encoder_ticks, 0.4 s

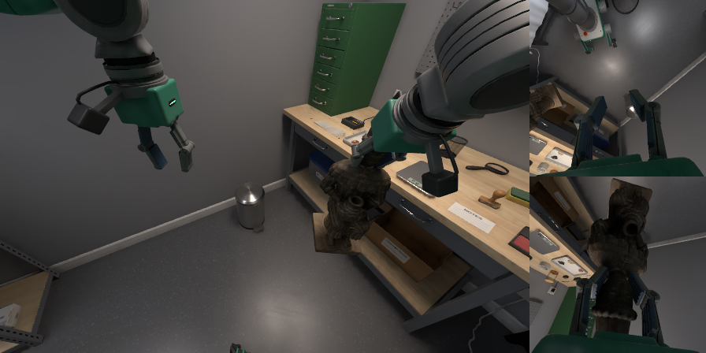R joints 125 37 79 129 -93 -80 89, 439 -145 390, 50 3 -87, -6 100 0, 33. L joints 146 39 54 122 -51 -75 64, 377 210 396, -1 0 -100, 1 100 0, 38. Torso joints 494. Base. Head 8 42. Camera 131 11 604, 74 10 -67, 13 -99 0
3465,2471,2947,3516,995,1143,3062,33,3709,2487,2667,3432,1465,1195,2771,38,494,0,0,2048,2134,2520

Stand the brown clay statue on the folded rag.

3472,2473,2953,3520,1003,1138,3063,25,3712,2489,2667,3437,1465,1196,2774,38,494,90,-1,2048,2132,2519
